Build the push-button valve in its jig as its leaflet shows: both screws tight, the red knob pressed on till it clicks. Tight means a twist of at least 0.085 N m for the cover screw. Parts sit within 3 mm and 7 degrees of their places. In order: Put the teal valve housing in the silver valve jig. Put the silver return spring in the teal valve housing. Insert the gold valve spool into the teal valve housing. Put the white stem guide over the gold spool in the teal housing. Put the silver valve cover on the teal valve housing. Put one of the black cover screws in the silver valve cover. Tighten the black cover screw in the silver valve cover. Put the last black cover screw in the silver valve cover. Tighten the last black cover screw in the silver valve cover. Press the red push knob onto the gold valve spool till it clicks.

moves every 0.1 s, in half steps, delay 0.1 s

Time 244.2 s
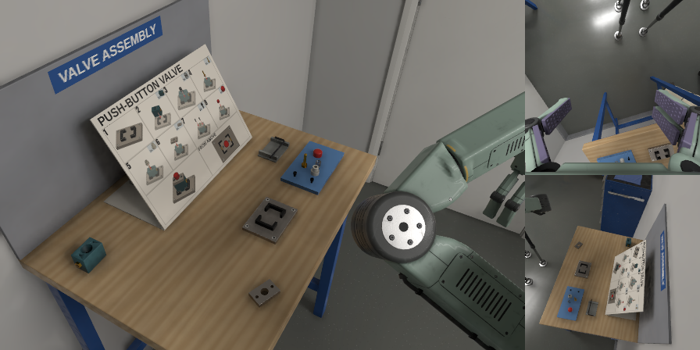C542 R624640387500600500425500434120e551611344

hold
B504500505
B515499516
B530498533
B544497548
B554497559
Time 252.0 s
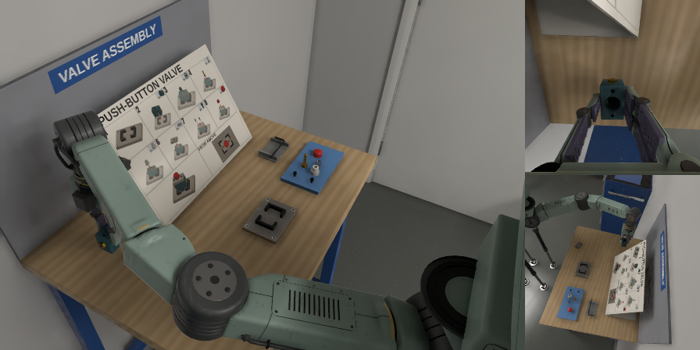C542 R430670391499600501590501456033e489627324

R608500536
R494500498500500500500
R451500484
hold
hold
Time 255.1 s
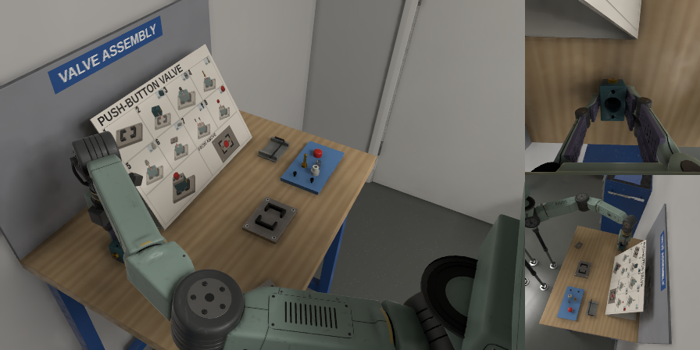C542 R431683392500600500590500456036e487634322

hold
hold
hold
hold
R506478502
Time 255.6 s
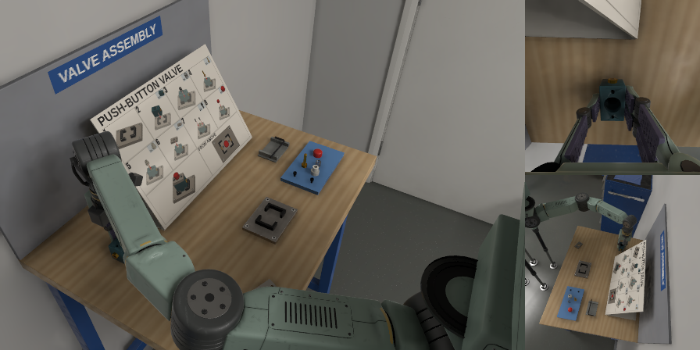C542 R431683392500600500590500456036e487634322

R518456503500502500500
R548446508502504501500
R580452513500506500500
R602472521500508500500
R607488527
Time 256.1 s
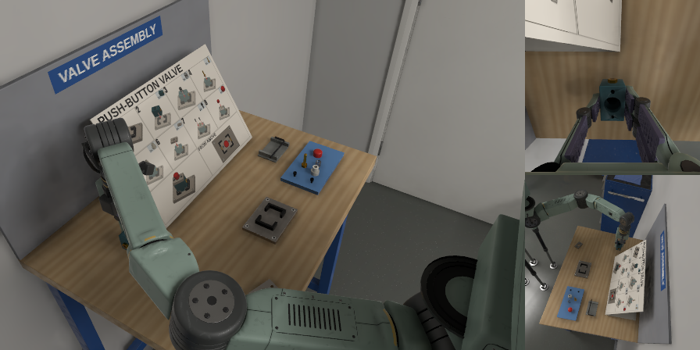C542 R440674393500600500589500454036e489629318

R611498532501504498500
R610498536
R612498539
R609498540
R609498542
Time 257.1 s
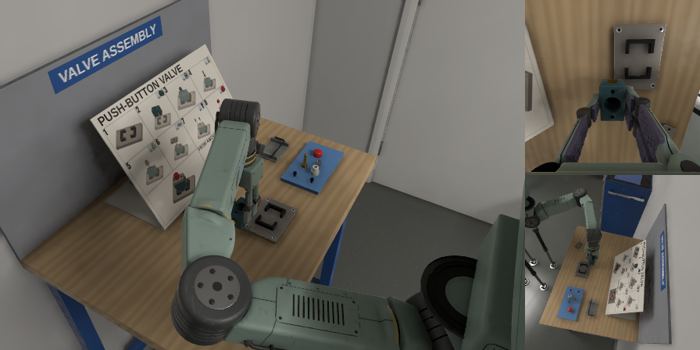C542 R497674412500600500588500452036e490624323

R570504524
R545504517501498498500
R522502511
R507498504
hold
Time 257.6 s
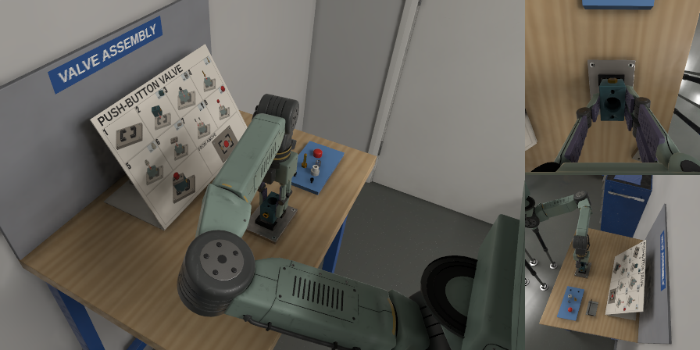C542 R512676418500600500588500453036e490623331

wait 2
R496498499
R494500500
R494502500
R498504499
R500504500
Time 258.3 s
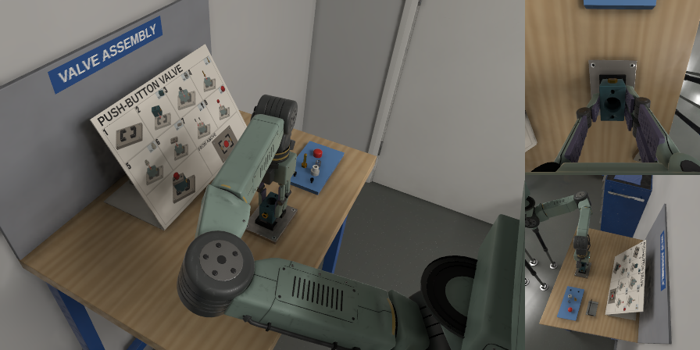C542 R512677419500600500588500453036e490623331

R500504500
R500504500
R500508500
R500508500
R500504500
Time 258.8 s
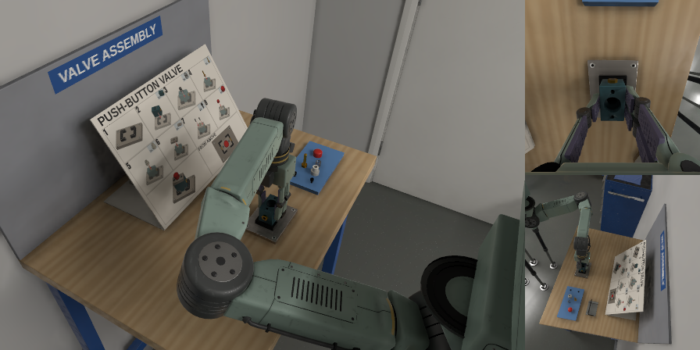C542 R512679419500600500588500453036e490624331

R500504500
R500504500
R501506498
R501510498
R500498500
hold
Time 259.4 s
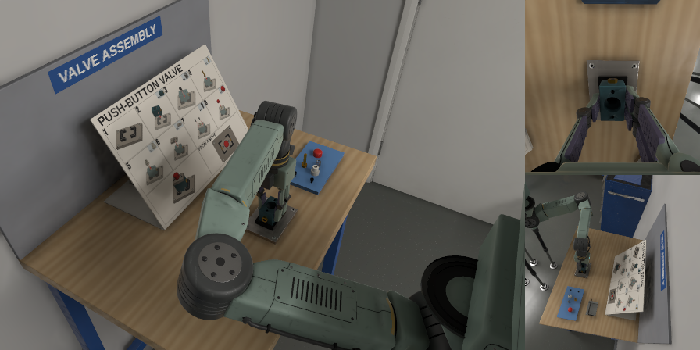C542 R512680419500600500588500453036e490625331

hold
hold
hold
hold
R500500500500500500515
R501500498500500500512
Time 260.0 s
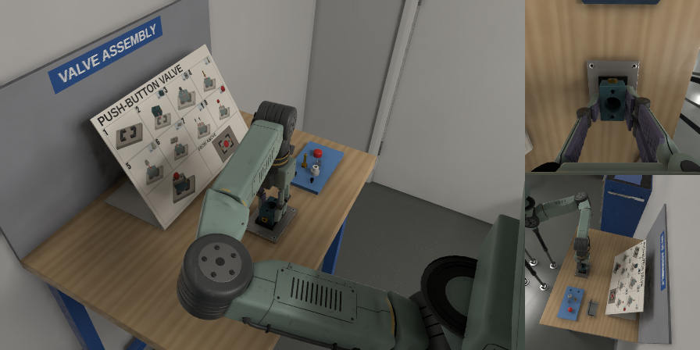C542 R512680419500600500588500453036e490625331

hold
hold
hold
hold
R500480500
R501458504
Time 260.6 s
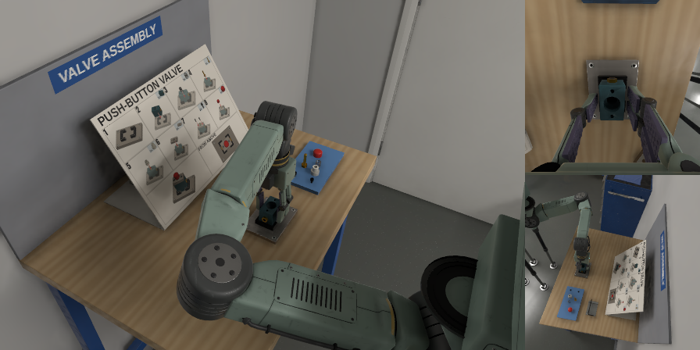C542 R512680418500600500588500453048e490625331

R513444520500492500500
R528444541500484500472
R544458565498478499500
R552474580499474502500
R558486586500474500500
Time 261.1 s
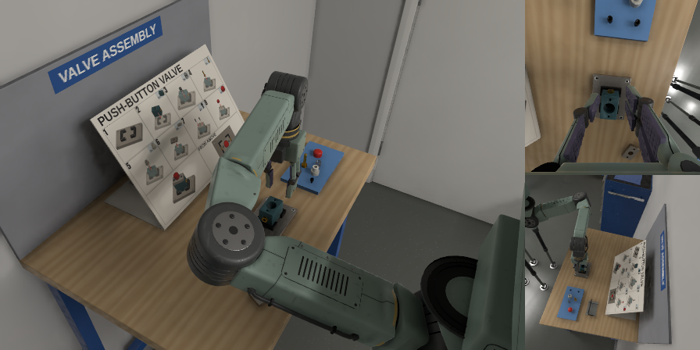C542 R518667428500600500593500464039e493618340

R560492588500474500500
R560496588500472500500
R560500588502472501500
R558506588502474501500
R558512588502474501500
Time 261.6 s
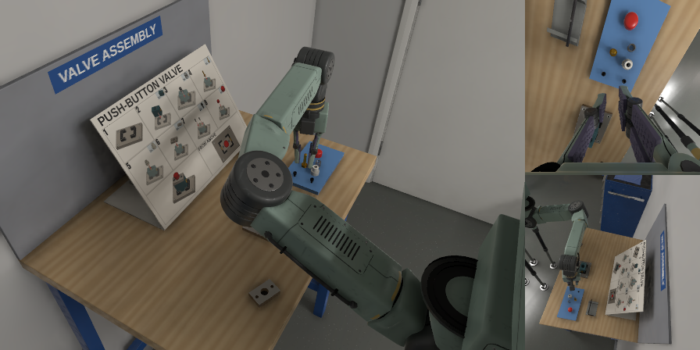C542 R535666454500600499600500490020e506614369

R550518577502476501500
R544524565502478501500
R526528541502486501500
R512530522502492501500
R502520507502496501500
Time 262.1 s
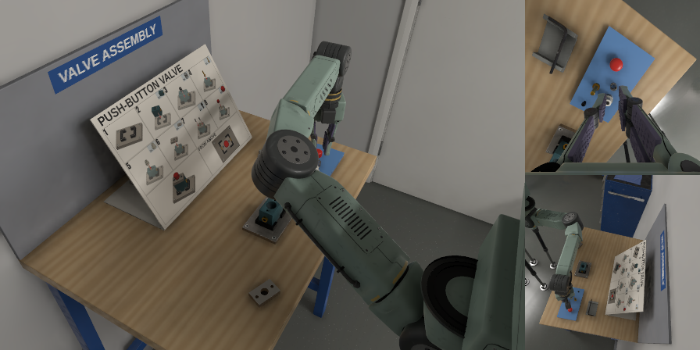C542 R544671468500600499600500506020e515617382

hold
hold
hold
R499510502
R499522502
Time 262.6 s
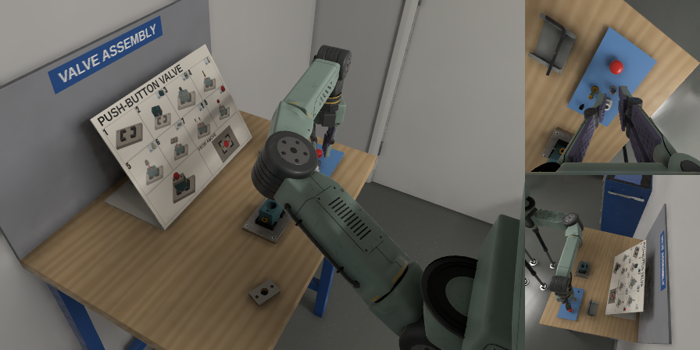C542 R544673468500600500600500507020e515618383

R499532502
R499534502
R500530500
R500526500
hold
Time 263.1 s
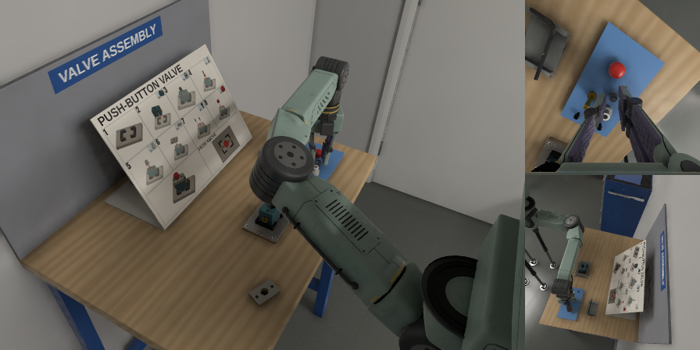C542 R544681468500600500600500507020e514621384

R500506500
hold
R500500500502500501490
hold
hold
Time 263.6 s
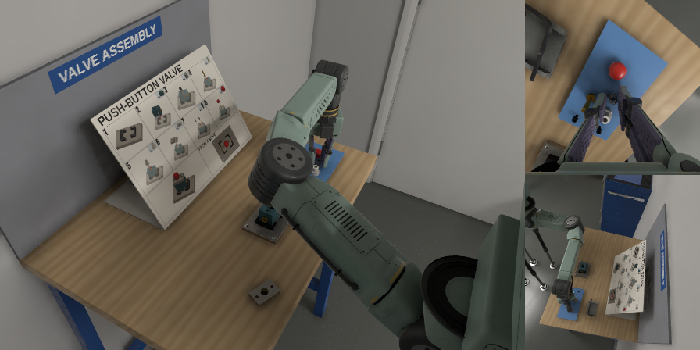C542 R544682468500600500600500507017e513622383

hold
hold
hold
R500478500
R499454498
R491432487500506500500
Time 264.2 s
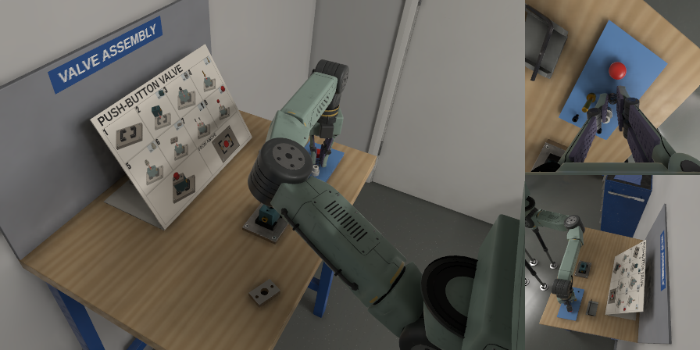C542 R544681468500600500600500507013e513621383

R481426472498512499500
R464440446498520499500
R451460425498526499500
R442478412498526499500
R439486409498526499500
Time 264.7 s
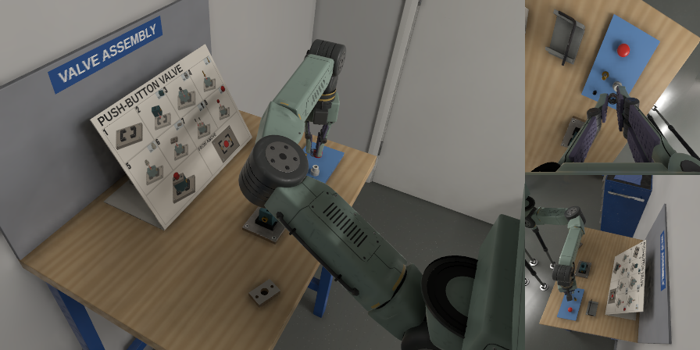C542 R537665458500600500600500493013e508614373

R439494409498528499500
R437498407498528499500
R438504405498528499500
R439510407498528499500
R445518417498526499500
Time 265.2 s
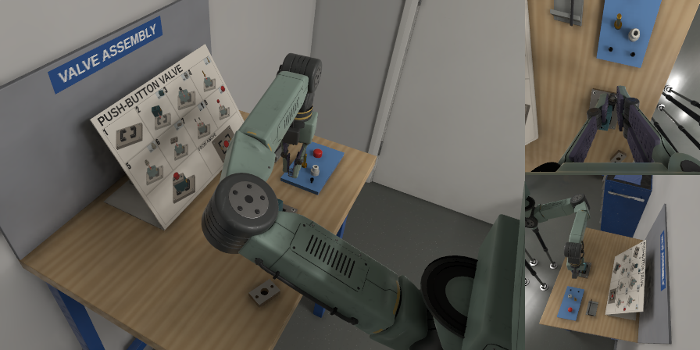C542 R522663434500600501595501469013e496614348

R454524430498522499500
R468530453498516499500
R484530477498510499500
R494520492
hold
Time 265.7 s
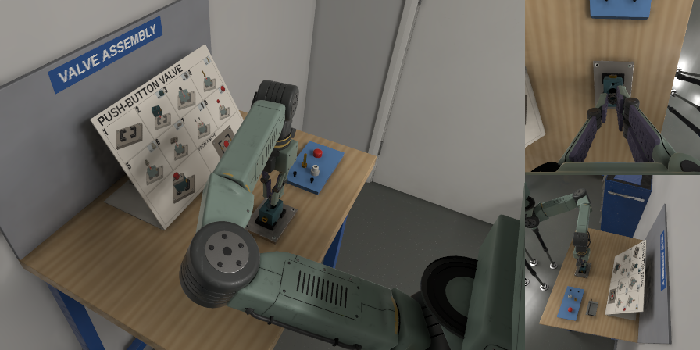C542 R512669419500600500589500453013e491619332

hold
R500500500
hold
R500502500
R500504500
R499508502
R499512502
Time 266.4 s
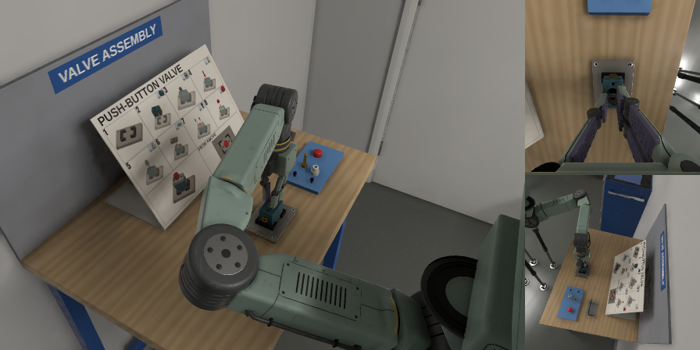C542 R512671419500600500588500453013e491620331

R500512500
R500512500
R500510500
R500508500
R502506501
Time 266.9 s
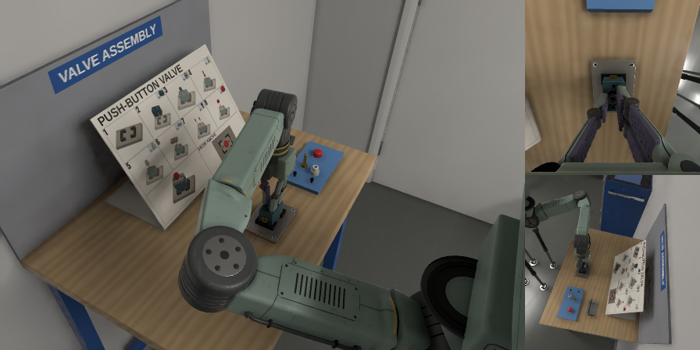C542 R511674419500600500588500453013e491621331

R500506500
R500508500
R500500500
hold
hold
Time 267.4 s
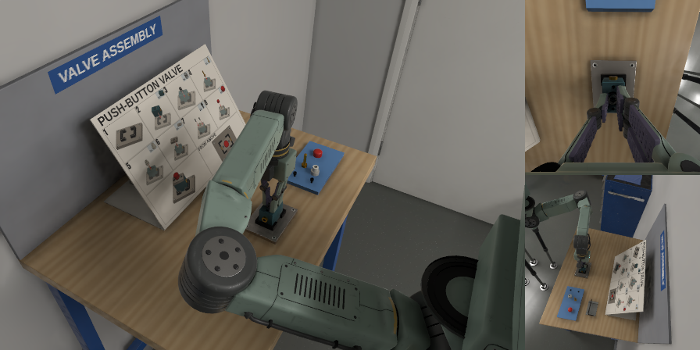C542 R511674419500600500588500453013e491621331

hold
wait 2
R500500500500500500514
R500500500500500500508
hold
hold
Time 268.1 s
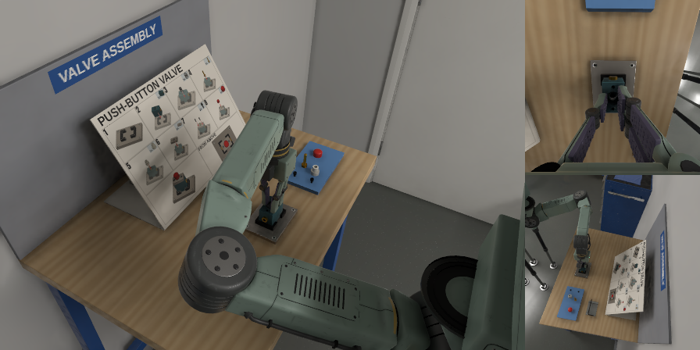C542 R512674419500600500588500453020e491621331

hold
hold
R504482507500494500500
R511464520500484500500
R524458547500474500500
R536468569500466500500
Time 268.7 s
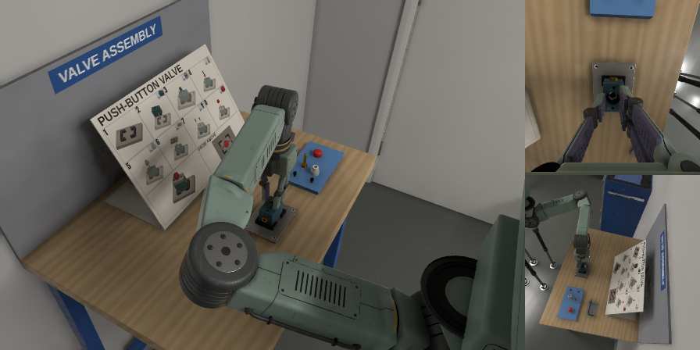C542 R512671421500600500591500458022e491619333

R543480583500462500500
R543488583500462500500
R543492583502462501500
R546496586502460501500
R544502586502460501500
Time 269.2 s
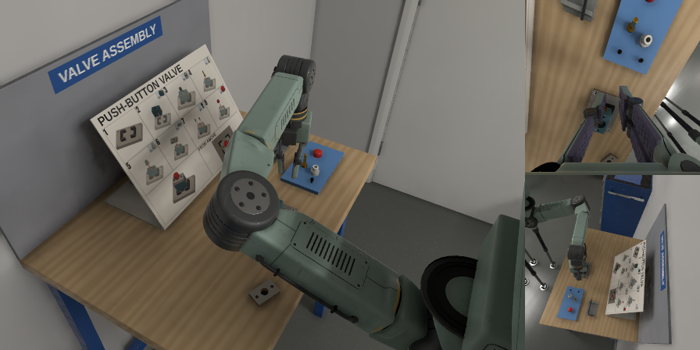C542 R523665441501600499599499489022e499613354

R544506586502460501500
R541514581501462502500
R537522573501466502500
R525528551502474501500
R511530526502484501500
